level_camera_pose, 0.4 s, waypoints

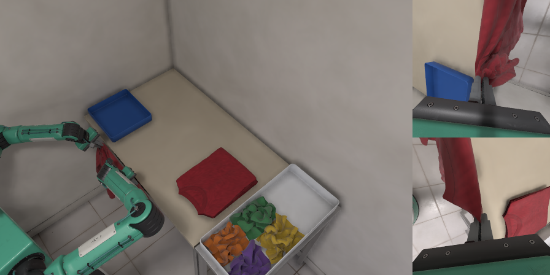R -339 1392 810, 34 89 30, 68 -45 58, 3. L -547 1394 1037, 35 89 29, -68 45 -57, 4. Base. Camera 1543, 0 79 61, 100 0 0
R415848453534589530568455558003 L363849509535589529432545443004 B500500500

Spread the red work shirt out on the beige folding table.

R423859461536588530568453557000 L373859520536588530432547443000
